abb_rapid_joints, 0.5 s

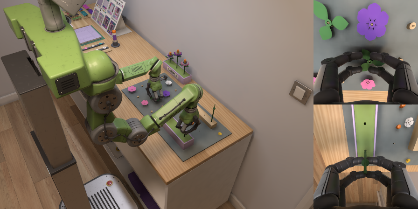R joints 6 -9 49 76 112 157 107, 478 -238 124, 0 0 -100, 100 -2 0, 1, tips 19 -9 130, 18 8 130, -18 6 129, -18 -7 129. L joints -6 1 53 36 145 109 -121, 546 151 17, 0 0 -100, -2 -100 0, 14, tips 18 15 130, 18 -14 130, -18 -15 131, -18 14 131. Torso joints 778. Base. Camera -178 -898 1180, 42 59 -69, 82 -57 0
T_ROB_R: MoveAbsJ [6.0,-9.5,49.4,76.4,112.1,157.2,107.0], vmax, fine, tool0;
T_ROB_R: g_MoveTo 1.1;
T_ROB_R: Set_thumb [18.6,-9.0,130.3];
T_ROB_R: Set_index [18.4,8.1,130.0];
T_ROB_R: Set_middle [-18.4,5.8,129.4];
T_ROB_R: Set_ring [-18.4,-6.6,129.3];
T_ROB_L: MoveAbsJ [-5.8,1.2,52.6,36.2,144.8,109.3,-120.8], vmax, fine, tool0;
T_ROB_L: g_MoveTo 13.8;
T_ROB_L: Set_thumb [18.4,15.4,130.0];
T_ROB_L: Set_index [18.4,-14.4,130.4];
T_ROB_L: Set_middle [-18.4,-15.0,131.0];
T_ROB_L: Set_ring [-18.4,13.7,130.6];
Set_torso [778.2];
Set_base [0.0,0.0,0.0];

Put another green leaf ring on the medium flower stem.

T_ROB_R: MoveAbsJ [6.6,-8.6,45.4,77.7,116.8,151.9,111.0], vmax, fine, tool0;
T_ROB_R: g_MoveTo 0.0;
T_ROB_R: Set_thumb [18.6,-6.6,128.7];
T_ROB_R: Set_index [18.4,3.3,127.6];
T_ROB_R: Set_middle [-18.4,2.1,127.5];
T_ROB_R: Set_ring [-18.4,-3.9,128.5];
T_ROB_L: MoveAbsJ [-5.8,1.5,52.1,36.1,145.1,108.7,-120.5], vmax, fine, tool0;
T_ROB_L: g_MoveTo 0.0;
T_ROB_L: Set_thumb [18.4,14.5,129.0];
T_ROB_L: Set_index [18.4,-12.1,129.1];
T_ROB_L: Set_middle [-18.4,-10.9,129.5];
T_ROB_L: Set_ring [-18.4,10.4,128.9];
Set_torso [781.2];
Set_base [0.1,0.1,0.0];
